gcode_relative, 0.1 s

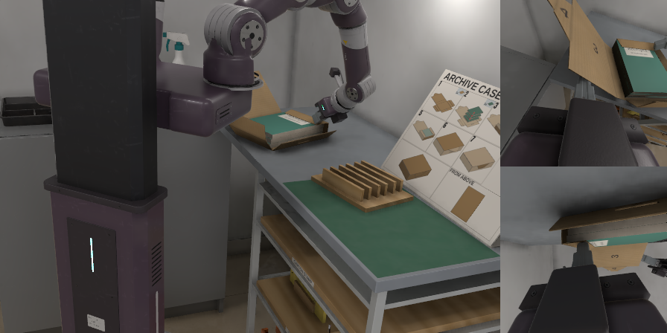R 541 -251 62, 50 61 -61, -81 57 -9, 0. L 503 93 90, 73 -50 -47, -57 -82 0, 0. Base. Camera -1028 -681 552, 86 35 -38, 40 -92 5

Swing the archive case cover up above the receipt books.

T1 G91 G1 X0.0 Y0.0 Z0.0 A0.0 B0.0 C0.0 S0.4
T2 G91 G1 X-6.7 Y-15.0 Z16.0 A-0.4 B-0.1 C1.0 S0.1
